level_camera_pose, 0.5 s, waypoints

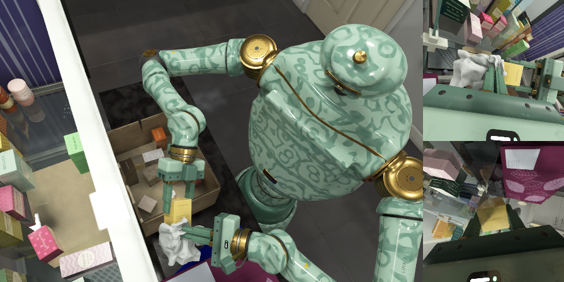R -1 747 238, -6 59 -80, 82 48 30, 51. L 28 744 174, -88 39 26, 2 -52 85, 3. Base. Camera 1171, 10 86 50, 99 -11 0
R500687309494559420582548530051 L507686294412539526502448585003 B500500500

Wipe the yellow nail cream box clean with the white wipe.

R500686309495559419598518508041 L508678300412539527503447585005
